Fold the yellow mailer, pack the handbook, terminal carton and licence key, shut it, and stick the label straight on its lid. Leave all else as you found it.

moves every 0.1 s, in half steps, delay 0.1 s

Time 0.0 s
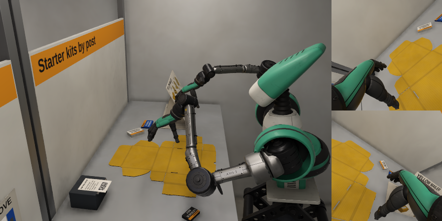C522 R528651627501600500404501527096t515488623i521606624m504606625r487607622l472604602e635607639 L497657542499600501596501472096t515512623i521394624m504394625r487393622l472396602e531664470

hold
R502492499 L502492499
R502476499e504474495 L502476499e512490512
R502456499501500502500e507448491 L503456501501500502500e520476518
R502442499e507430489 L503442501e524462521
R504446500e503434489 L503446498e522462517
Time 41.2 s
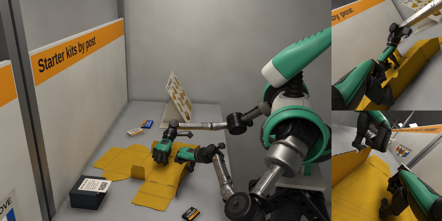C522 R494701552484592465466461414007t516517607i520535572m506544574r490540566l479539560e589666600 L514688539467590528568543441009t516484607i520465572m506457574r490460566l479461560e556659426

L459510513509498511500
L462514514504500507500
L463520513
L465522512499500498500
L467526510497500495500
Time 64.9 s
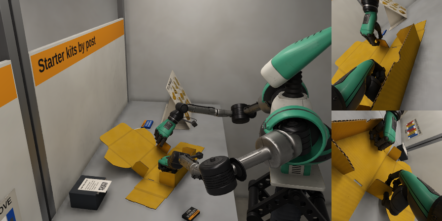C522 R493689585460589521453500411000t516535607i522550607m506546565r490542557l478542551e600660618 L503703541492598518537520409007t517483607i520465572m506457574r490460566l479461560e537632434

R532514476508498514500r500501499
R529520478507500512500t504510495i499492494m500499498
R528526481506498510500
R523530484505498509500
R518532487504498507500
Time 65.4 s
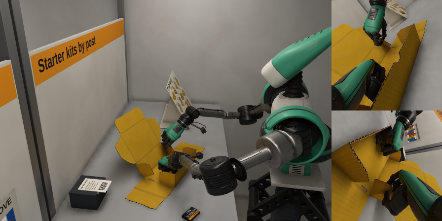C522 R500690580449582526454500411000t517536605i520552608m506545562r490543556l478542551e610663620 L503703541492598518537520409007t517483607i520465572m506457574r490460566l479461560e537632434

R511530491t503508497
R504526495502500499500
R498522501
hold
hold
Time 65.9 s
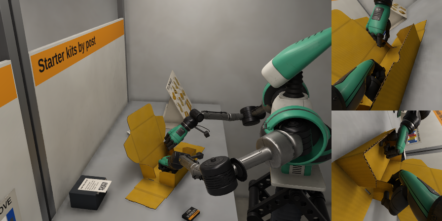C522 R502691579447581527453500412000t518536605i520552608m506545562r490543556l478542551e612664620 L503703541491598519537520409007t517482606i520465572m506457574r490460566l479461560e537632434

Rt502513495i503486489m500500501 L487504501
Rt503517492i504483485 L481484504500502500500
R499518503502500499500i504482485 L476456507495512499500
R505518504503502501500 L480430505486522497500
R509520504 L477410497480532493500
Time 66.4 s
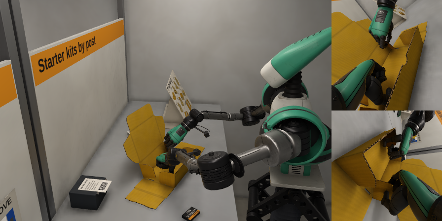C522 R502691579447580529453500412000t518536605i519551607m506545562r490543556l478542551e613664621 L499696541494599514531516406008t516484607i520465572m506457574r490460566l479461560e534624437

R511518503500504500500 L477404486477538493500
R510518501501504502500 L467426457483540494500
R509518499503504501500 L457462423488536495500e508500479
R509516499503504501500 L451488401493530497500e512508470
R509514499503504501500 L448496396495528499500e511510475
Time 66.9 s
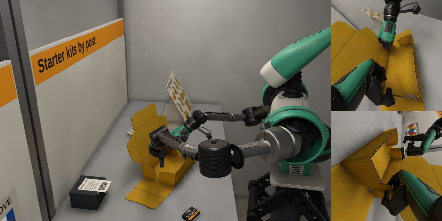C522 R505692580446578532449500414000t518536605i519550607m506545563r490543556l478542551e616665621 L491681528499600502501502400008t516484607i520465572m506457574r490460566l479461560e535618434

R509512499501504502500 L449500398495528499500e511512479
R510512501501504502500 L450500400495526499500e506510490
R507514500 L450502400495526499500e502508496
R503516501 L452506400494526501500e498506504
R501518502 L459530415494522501500
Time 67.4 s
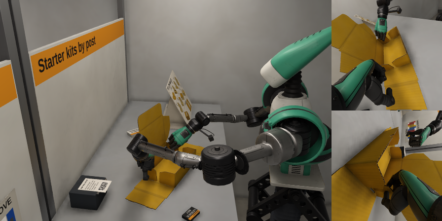C522 R506693580446577533447499415000t518536605i520550607m506545563r490543556l478542551e618666621 L479681502499600498478498402008t516484607i520465572m506457574r490460566l479461560e536621431

R501520502 L467554436494516501500
R499522503 L481580465493510500500
R499524503 L492586486493504500500
R499526505 L498582501
R497526507501500497500 L498572501497500502500e497524518
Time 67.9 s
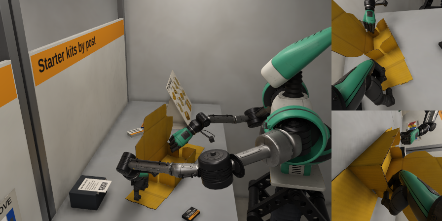C522 R507694579445577533447499415000t518536605i520550606m506545563r490543556l478542551e619667621 L474699493499600494470494405008t516484607i520465572m506457574r490460566l479461560e535629437

R499528505 L497556502
R499530505t502518490i503485490 L497542502
L498526504
L498516501
hold
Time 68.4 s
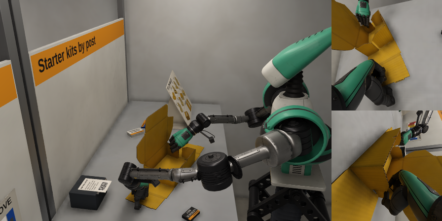C522 R507694579445576534447499415000t517536605i520550607m506545562r490543556l478542551e619667620 L474706493497600493471493405008t516483607i520465572m506457574r490460566l479461560e535631439

hold
L504512511
L511510519501498497500
L513510522
L507510516
L506512515
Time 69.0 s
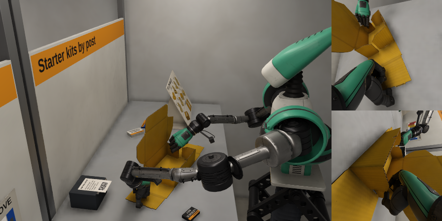C522 R507694579445576534447499415000t517536605i520550607m506545562r490543556l478542551e619667620 L476706496497600493472492404009t515484607i520465572m506457574r490460566l479461560e535631438

L506510515
L505504513507500496500
L504496511513500495500
L503490510515500494500
L501484509516500493500
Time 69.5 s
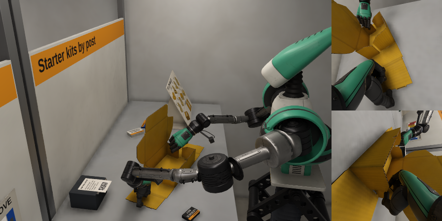C522 R507694579445576534447499415000t517536605i520550607m506546562r490543556l478542551e619667621 L477705497498600498472497404011t515486608i520465572m506457574r490460566l479461560e536632437

L501478509521500492500
L501476509525500492500
L501478509525500492500
L502478511524500493500
L504468514530500492500
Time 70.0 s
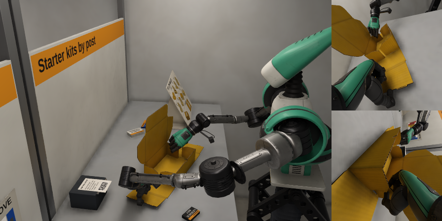C522 R507694579445576534447499415000t517536605i520550607m506546562r490543556l478542551e619667621 L477700497504599516472517405011t516487609i520465572m506457574r490460566l479461560e537634435

L504454519537500487500
L507446524541500487500
L506446526538500489500
L505452525532498491500e509524495
L501462518525498492500e509526499
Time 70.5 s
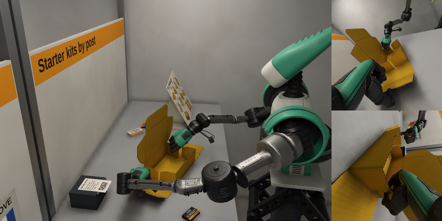C522 R507694579445577534447499415000t517536605i520550607m506546562r490543556l478542551e619667620 L479687502512589544475546415009t516484607i520465572m506457574r490460566l479461560e539638434

L500478507515498494500
L498492504507500496500
hold
hold
hold
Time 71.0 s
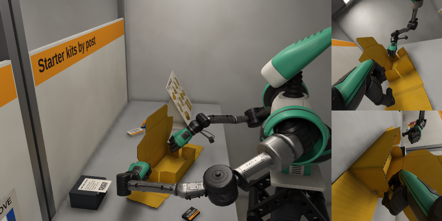C522 R507694579445576534447499415000t517536605i520550607m506546562r490543556l478542551e619667620 L479683503514584553477555419008t516484607i520465572m506457574r490460566l479461560e540640434

L493516492481500504500
L491532485464500510500
L488546477446500516500
L486554473439500518500
L484556472436500517500
